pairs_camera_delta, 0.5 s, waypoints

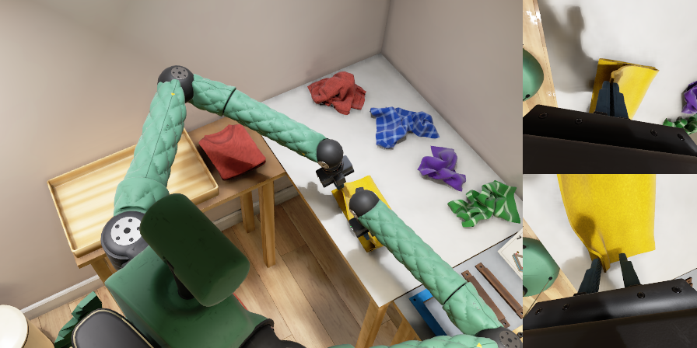R 351 186 1749, 28 47 84, 88 -47 -2, 32. L 260 37 1845, 27 47 84, 88 -47 -2, 3. Base. Camera 1620, -4 -57 -82

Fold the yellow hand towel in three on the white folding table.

R: position x=-5 y=+2 z=+1 rotation rx=-0.2 ry=+0.0 rz=+0.1 grip=-11 | L: position x=+0 y=+0 z=+0 grip=-3
